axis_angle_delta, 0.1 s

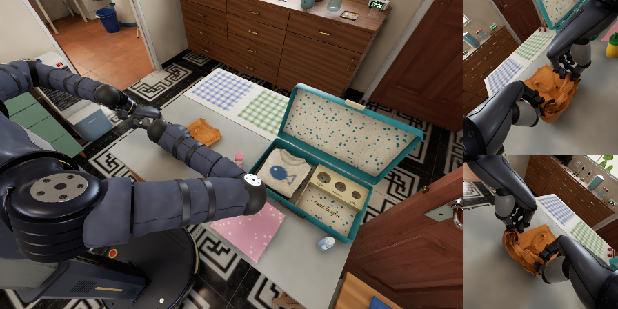R 410 -25 120, -9 12 -99, 94 34 -5, 0, tips 17 45 121, 19 60 126, 4 59 125, -13 52 122, -27 54 109. L 417 85 123, -11 -11 -99, -91 41 5, 0, tips 14 -52 119, 23 -57 126, 4 -57 125, -13 -50 122, -27 -52 109. Base. Camera 125 -494 765, 47 33 -82, 57 -82 -1

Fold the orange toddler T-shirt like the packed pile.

right position: 2.5 -0.4 1.0; rotation: 0.06 0.87 -0.49 3.1; thumb: 0.3 2.7 -1.6; index: 0.1 -2.3 -1.0; middle: 0.0 -1.1 -0.6; ring: 0.0 0.0 0.0; little: 0.0 0.0 0.0
left position: 2.9 -0.2 1.0; rotation: -0.01 0.83 -0.56 2.7; thumb: 0.6 -2.3 -1.4; index: -0.4 2.2 -1.0; middle: 0.1 1.2 -0.6; ring: 0.0 0.0 0.0; little: 0.0 0.0 0.0
base: 0.0 0.0 0.0
